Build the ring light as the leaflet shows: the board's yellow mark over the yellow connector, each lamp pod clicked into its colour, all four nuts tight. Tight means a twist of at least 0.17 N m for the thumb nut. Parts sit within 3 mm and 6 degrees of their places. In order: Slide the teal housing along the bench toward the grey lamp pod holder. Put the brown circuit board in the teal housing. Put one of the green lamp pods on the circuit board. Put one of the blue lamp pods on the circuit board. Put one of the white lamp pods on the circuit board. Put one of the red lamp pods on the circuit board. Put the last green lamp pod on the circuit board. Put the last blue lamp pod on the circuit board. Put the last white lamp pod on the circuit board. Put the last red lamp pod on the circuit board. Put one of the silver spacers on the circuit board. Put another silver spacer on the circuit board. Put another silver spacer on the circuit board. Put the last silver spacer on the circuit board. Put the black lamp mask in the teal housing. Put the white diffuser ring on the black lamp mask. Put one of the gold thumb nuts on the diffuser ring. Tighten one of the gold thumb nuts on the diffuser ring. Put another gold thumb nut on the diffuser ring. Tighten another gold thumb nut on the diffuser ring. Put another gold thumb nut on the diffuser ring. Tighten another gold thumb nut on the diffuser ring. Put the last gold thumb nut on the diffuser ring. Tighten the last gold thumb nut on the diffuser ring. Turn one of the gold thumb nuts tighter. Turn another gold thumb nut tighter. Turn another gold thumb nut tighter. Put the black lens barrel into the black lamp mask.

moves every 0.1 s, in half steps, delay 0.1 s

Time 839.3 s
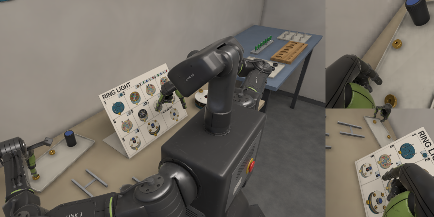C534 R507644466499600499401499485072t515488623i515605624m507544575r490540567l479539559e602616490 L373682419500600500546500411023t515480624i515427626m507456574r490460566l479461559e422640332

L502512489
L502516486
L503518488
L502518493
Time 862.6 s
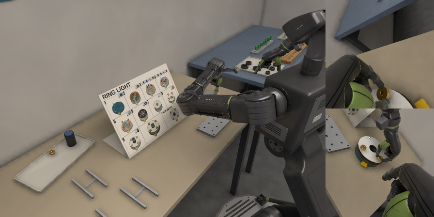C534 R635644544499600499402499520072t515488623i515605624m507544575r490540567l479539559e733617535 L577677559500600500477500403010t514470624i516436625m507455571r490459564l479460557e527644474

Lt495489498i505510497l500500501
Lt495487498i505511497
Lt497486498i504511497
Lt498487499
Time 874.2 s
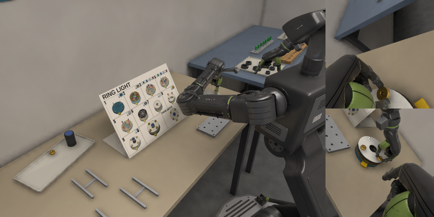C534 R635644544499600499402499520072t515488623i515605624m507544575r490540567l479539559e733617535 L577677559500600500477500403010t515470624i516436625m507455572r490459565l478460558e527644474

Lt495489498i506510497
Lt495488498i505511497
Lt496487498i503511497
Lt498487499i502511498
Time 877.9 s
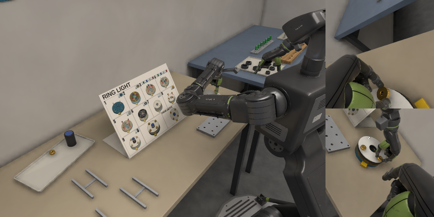C534 R635644544499600499402499520072t515488623i515605624m507544575r490540567l479539559e733617535 L577677559500600500477500403010t515470624i516436625m507455572r490459565l478460558e527644474

Lt496491498i503509497
Lt496490498i505509497
Lt495489498i505510497
Lt496487498i505510498
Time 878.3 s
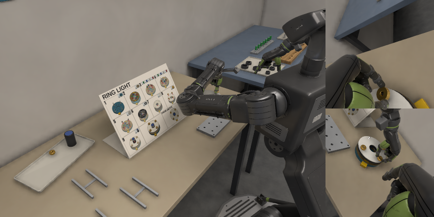C534 R635644544499600499402499520072t515488623i515605624m507544575r490540567l479539559e733617535 L577677559500600500477500403009t511470624i520437625m507455572r490459565l478460558e527644474

Lt496487498i503511498
Lt499487499i502511498
Lt496496500i503502500
Lt496498500i504499500
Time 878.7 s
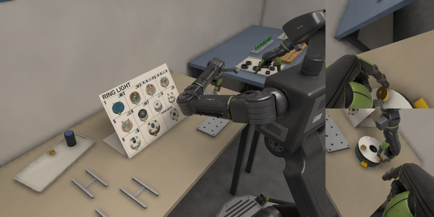C534 R635644544499600499402499520072t515488623i515605624m507544575r490540567l479539559e733617535 L577677559500600500477500403003t503466625i527442625m507455572r490459565l478460558e527644474

Lt495500499i505497500
Lt498502499i502496500
Lt504506500i496493500
Lt511508500i488492500
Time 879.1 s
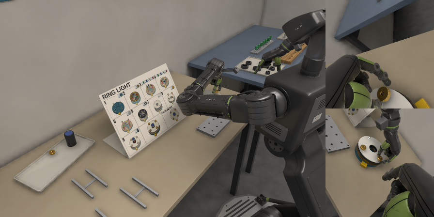C534 R635644544499600499402499520072t515488623i515605624m507544575r490540567l479539559e733617535 L577677560500600500477500403005t499467624i531438625m507455572r490459565l478460558e527644474

Lt516507500i485494500
Lt513503500i489498500
Lt507497499i495504499
Lt502491499i500509499
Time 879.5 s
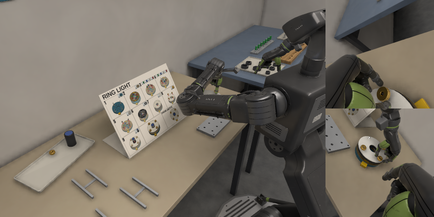C534 R635644544499600499402499520072t515488623i515605624m507544575r490540567l479539559e733617535 L577677559500600500477500403016t516474624i515431625m507455572r490459565l478460558e527644474

Lt500489498i501511498
Lt498491498i501509498
Lt497492498
Lt496491498i503509498
Lt496490498i505509498
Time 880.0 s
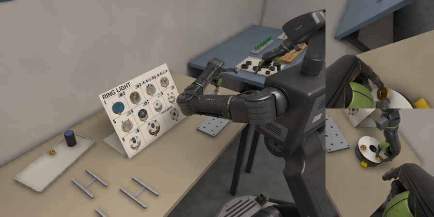C534 R635644544499600499402499520072t515488623i515605624m507544575r490540567l479539559e733617535 L577677559500600500477500403010t515470624i515436625m507455572r490459565l478460558e527644474

Lt495489498i506510498
Lt495488498i505510497
Lt496487498i504511497
Lt498487498i502511497
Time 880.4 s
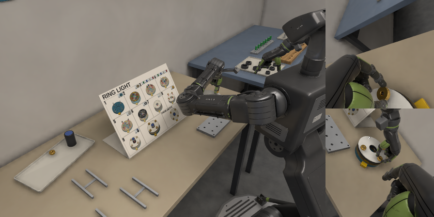C534 R635644544499600499402499520072t515488623i515605624m507544575r490540567l479539559e733617535 L577677559500600500477500403008t508469625i523438625m507455572r490459565l478460558e527644474

hold
Lt496497500i503500501
Lt495500500i505497501
Lt495501500
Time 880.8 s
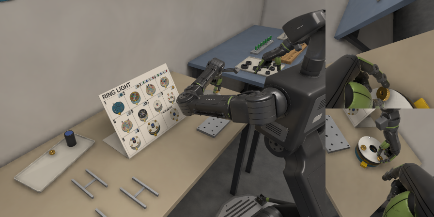C534 R635644544499600499402499520072t515488623i515605624m507544575r490540567l479539559e733617535 L577677559500600500477500403003t502466625i528442625m507455572r490459565l478460558e527644474

Lt501505500i499494500
Lt509508500i491492500
Lt515508500i485493500
Lt515505500i487496500
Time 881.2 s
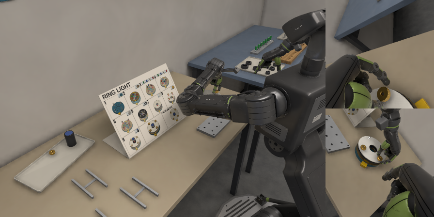C534 R635644544499600499402499520072t515488623i515605624m507544575r490540567l479539559e733617535 L577677559500600500477500403010t502470625i528435626m507455572r490459565l478460558e527644474

Lt509499499i493502499
Lt504493499i498507499
Lt501489498i501511498
Lt498490498i501510498
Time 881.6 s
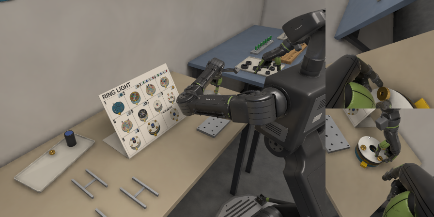C534 R635644544499600499402499520072t515488623i515605624m507544575r490540567l479539559e733617535 L577677559500600500477500403012t516472624i515434625m507455572r490459565l478460558e527644474

hold
Lt497491498i502509498
Lt496491498i504509498
Lt495490498i505510498
Lt495489498i506510497
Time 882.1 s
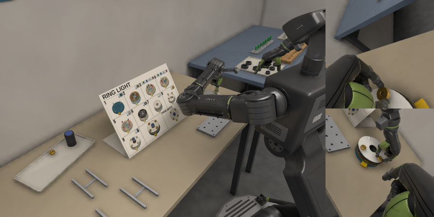C534 R635644544499600499402499520072t515488623i515605624m507544575r490540567l479539559e733617535 L577677559500600500477500403010t514470624i517436625m507455572r490459565l478460558e527644474

Lt496487498i505511497
Lt497487498i503511497
Lt499487499i501511498
Lt496496500i503502500
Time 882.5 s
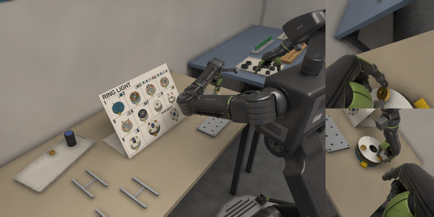C534 R635644544499600499402499520072t515488623i515605624m507544575r490540567l479539559e733617535 L577677559500600500477500403005t505468625i526440625m507455572r490459565l478460558e527644474

Lt495499499i504499500
Lt495501499i504497500
Lt499503499i501495500
Lt506507500i495492500
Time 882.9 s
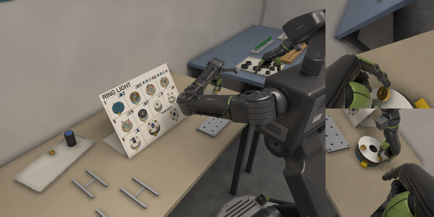C534 R635644544499600499402499520072t515488623i515605624m507544575r490540567l479539559e733617535 L577677559500600500477500403003t499466624i530441625m507455572r490459565l478460558e527644474

Lt513508500i487492500
Lt515506500i485494500
Lt511501500i490499500
L499500497t506495499i497505499
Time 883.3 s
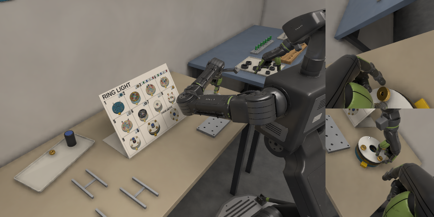C534 R635644544499600499402499520072t515488623i515605624m507544575r490540567l479539559e733617535 L577677559500600500477500403015t511474624i519431625m507455572r490459565l478460558e527644474

Lt502490499i500510499
L499498497t501489498i501511498
Lt498491499
Lt497492498i502509498
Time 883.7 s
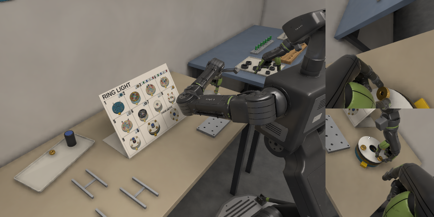C534 R635644544499600499402499520072t515488623i515605624m507544575r490540567l479539559e733617535 L577677559500600500477500403010t516470624i515436625m507455572r490459565l478460558e527645474

Lt496491498i503509498
Lt496490498i505510498
Lt495489498i505510497
Lt495488498i505511497
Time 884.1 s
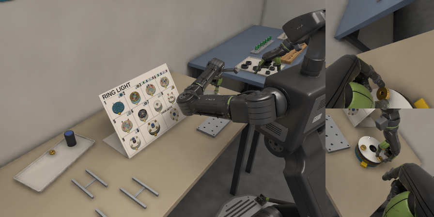C534 R635644544499600499402499520072t515488623i515605624m507544575r490540567l479539559e733617535 L577677559500600500477500403009t511470625i519437625m507455572r490459565l478460558e527644474

Lt496487498i504511497
Li502511498
Lt500487498i500510498
Lt496498500i503500500
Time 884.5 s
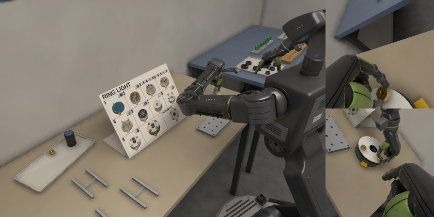C534 R635644544499600499402499520072t515488623i515605624m507544575r490540567l479539559e733617535 L577677559500600500477500403003t503467625i527441625m507455572r490459565l478460558e527644474

Lt495500500i505497500
Lt497502500i504496500
Lt503505500i498493500
Lt510508500i490492500
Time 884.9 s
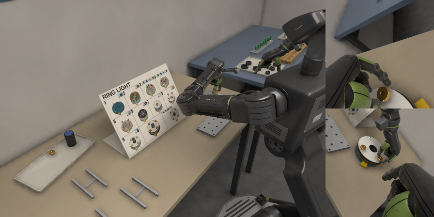C534 R635644544499600499402499520072t515488623i515605624m507544575r490540567l479539559e733617535 L577678560500600500477500403005t499467625i531439625m507455572r490459565l478460558e527644474

Lt515508500i485493500
Lt513504499i488497500
Lt508498499i494503500
Lt503492499i499508499
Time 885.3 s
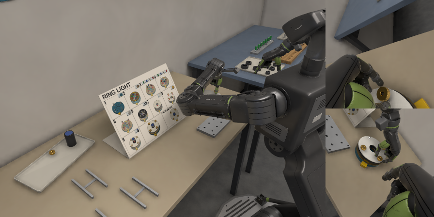C534 R635644544499600499402499520072t515488623i515605624m507544575r490540567l479539559e733617535 L577677559500600500477500403016t515474624i516431625m507455572r490459565l478460558e527644474

Lt501489498i501511498
Lt498491498i501510498
hold
Lt497491498i503509498
Lt496491498i504509497
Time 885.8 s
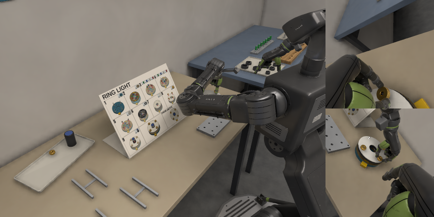C534 R635644544499600499402499520072t515488623i515605624m507544575r490540567l479539559e733617535 L577677559500600500477500403010t515470624i515436625m507455572r490459565l478460558e527644474

Lt495490498i505510497
Lt495488498i505510497
Lt496487499i505511498
Lt497487499i503511498
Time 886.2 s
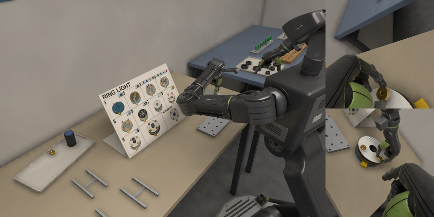C534 R635644544499600499402499520072t515488623i515605624m507544575r490540567l479539559e733617535 L577677559500600500477500403008t508469624i523438625m507455572r490459565l478460558e527644474

Lt499487499i501511498
Lt496497499i503501500
Lt495500499i504498500
Lt496501499i504496500
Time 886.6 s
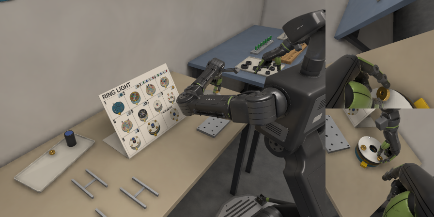C534 R635644544499600499402499520072t515488623i515605624m507544575r490540567l479539559e733617535 L577677559500600500477500403002t501466625i528442625m507455572r490459565l478460558e527644474

Lt500504500i500494500
Lt508507500i493492500
Lt514508500i486492500
Lt515506500i486495500
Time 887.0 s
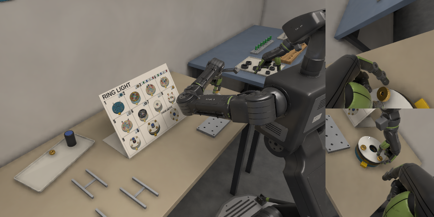C534 R635644544499600499402499520072t515488623i515605624m507544575r490540567l479539559e733617535 L577677559500600500477500403011t504470624i526434625m507455572r490459565l478460558e527644474

Lt510501500i491501500
Lt505494499i498507499
Lt502489498i501511498
Lt498490498i501511498
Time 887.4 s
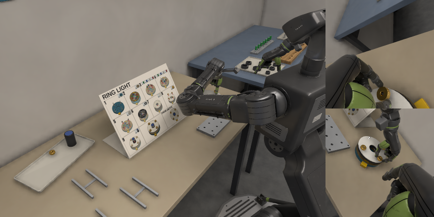C534 R635644544499600499402499520072t515488623i515605624m507544575r490540567l479539559e733617535 L577677559500600500477500403011t516471624i515435625m507455572r490459565l478460558e527644474

Li501509498
Lt497491498i502509498
Lt497491498i504509498
Lt495490498i505509497
Lt495489498i505510497
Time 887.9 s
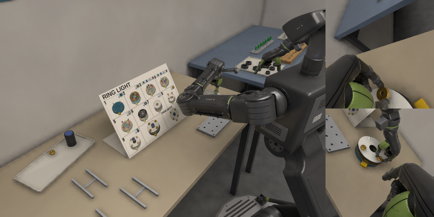C534 R635644544499600499402499520072t515488623i515605624m507544575r490540567l479539559e733617535 L577677559500600500477500403010t514470624i517436625m507455572r490459565l478460558e527644474

Lt495488498i504511497
Lt496487499i503511498
Lt498487499i502511498
Lt496496500i504502500
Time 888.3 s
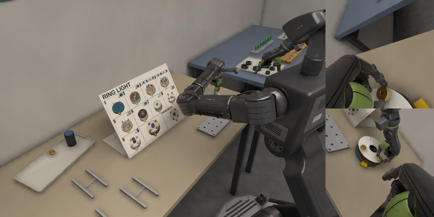C534 R635644544499600499402499520072t515488623i515605624m507544575r490540567l479539559e733617535 L577677559500600500477500403006t506468625i524440625m507455572r490459565l478460558e527644474

Lt496498499i504499500
Lt495501499i505497500
Lt498502499i502496500
Lt504506500i496493500
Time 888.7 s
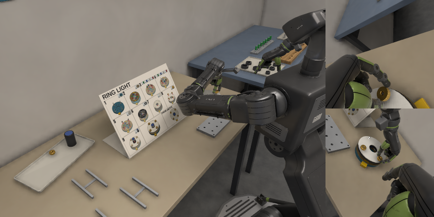C534 R635644544499600499402499520072t515488623i515605624m507544575r490540567l479539559e733617535 L577677559500600500477500403003t500466624i530440625m507455572r490459565l478460558e527644474

Lt512508500i489492500
Lt516507500i485494500
Lt513503500i489498500
Lt507497499i495504499
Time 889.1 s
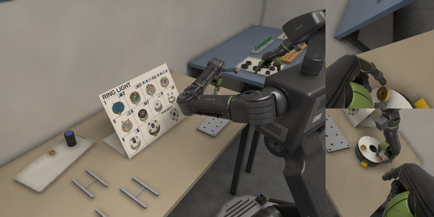C534 R635644544499600499402499520072t515488623i515605624m507544575r490540567l479539559e733617535 L577677559500600500477500403015t510473624i520432625m507455572r490459565l478460558e527644474

Lt502491499i500509499
Lt500488498i501511498
L499498497t498491499i501509499
Lt497492498i501509498
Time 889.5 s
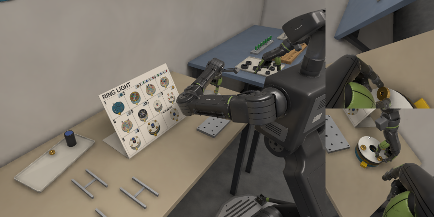C534 R635644544499600499402499520072t515488623i515605624m507544575r490540567l479539559e733617535 L577677559500600500477500403010t516470624i515436625m507455572r490459565l478460558e527644474

Lt496491498i503509498
Lt495491498i504509497
Lt494490498i505510497
Lt495488498i505510497
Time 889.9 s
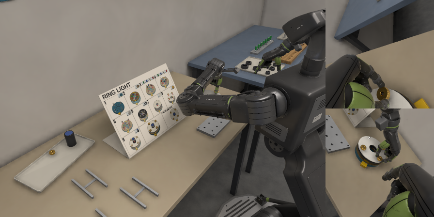C534 R635644544499600499402499520072t515488623i515605624m507544575r490540567l479539559e733617535 L577677559500600500477500403009t511470625i520437625m507455572r490459565l478460558e527644474

Lt496487498i504511498
Lt498487498i503511498
Lt500487499i501510498
Lt496497500i503500500
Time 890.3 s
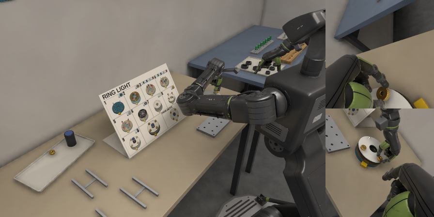C534 R635644544499600499402499520072t515488623i515605624m507544575r490540567l479539559e733617535 L577677559500600500477500403003t504467625i526441625m507455572r490459565l478460558e527644474

Lt495500500i505497500
Lt496501499i504496500
Lt501505499i499494500
Lt509508500i491492500
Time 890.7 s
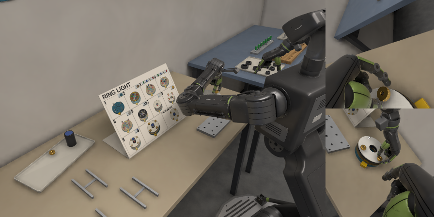C534 R635645544499600499402499520072t515488623i515605624m507544575r490540567l479539559e733617535 L577678559500600500477500403004t499466624i531439625m507455572r490459565l478460558e527644474

Lt515508500i486493500
Lt514505500i487495500
Lt509499500i493502500
Lt504493499i498508499
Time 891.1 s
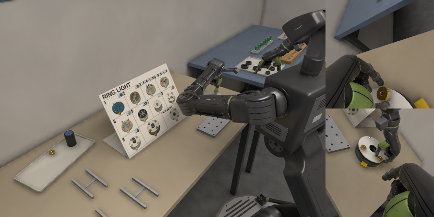C534 R635644544499600499402499520072t515488623i515605624m507544575r490540567l479539559e733617535 L577678559500600500477500403016t515474624i515431625m507455572r490459565l478460558e527645474

Lt501489498i501512498
Lt498490498i501510498
L499498497
Lt497491498i502509498
Lt496491498i504509498
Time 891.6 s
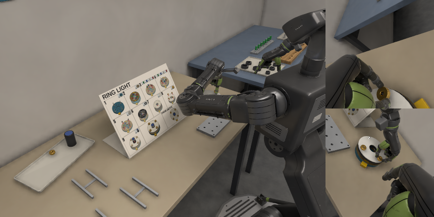C534 R635644544499600499402499520072t515488623i515605624m507544575r490540567l479539559e733617535 L577678559500600500477500403010t515470624i515436625m507455572r490459565l478460558e527645474

Lt495490498i505510498
Lt495489498i505510497
Lt495487498i504511497
Lt497487498i503511497
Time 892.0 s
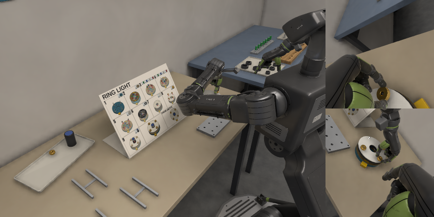C534 R635644544499600499402499520072t515488623i515605624m507544575r490540567l479539559e733617535 L577678559500600500477500403008t508469625i522438625m507455572r490459565l478460558e527645474

Lt499487499i502511498
Lt496496500i503502500
Lt495499499i504499500
Lt495501499i504497500
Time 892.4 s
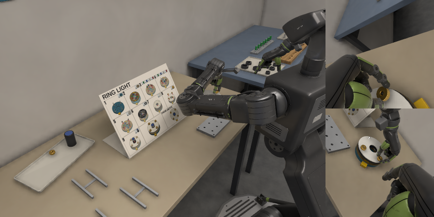C534 R635644544499600499402499520072t515488623i515605624m507544575r490540567l479539559e733617535 L577677559500600500477500403003t502466625i528442625m507455572r490459565l478460558e527645474

Lt499503499i502495500
Lt506507500i495492500
Lt513508500i487492500
Lt515506500i485494500
